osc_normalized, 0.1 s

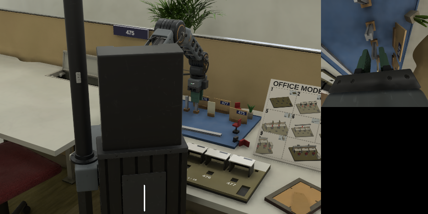R 512 -345 81, 0 0 -100, 76 -65 0, 24. Base. Camera -1267 136 812, 91 -16 -39, -17 -99 0

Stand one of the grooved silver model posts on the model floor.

[0.000, 0.000, 0.000, 0.000, 0.000, 0.000, 0.99, 0.000, 0.000, 0.000]
